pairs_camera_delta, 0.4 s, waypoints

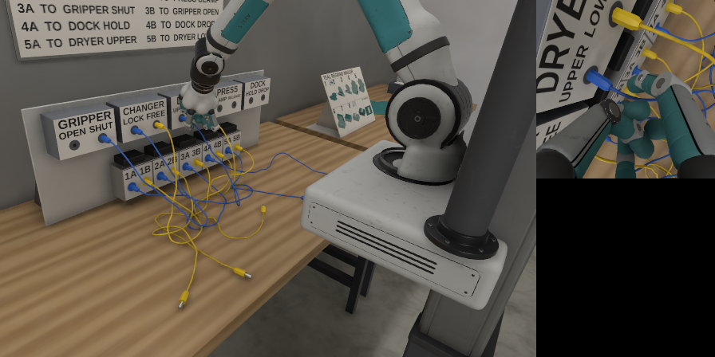R -217 -170 1104, -31 49 82, 25 87 -42, 32, tips 0 28 99, 16 -5 147, 16 22 108, -10 13 147, 15 4 119. Base. Camera 593, 9 -89 -45

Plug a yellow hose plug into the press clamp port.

position x=+64 y=+26 z=-59 rotation rx=+1.0 ry=-8.2 rz=-6.8 grip=-1 thumb thumb_x=+0 thumb_y=-1 thumb_z=+1 index index_x=+0 index_y=+0 index_z=+0 middle middle_x=+0 middle_y=+0 middle_z=+0 ring ring_x=+0 ring_y=+0 ring_z=+0 little little_x=+1 little_y=+1 little_z=-2 | base forward=+0 left=+0 turn_left=+0.0
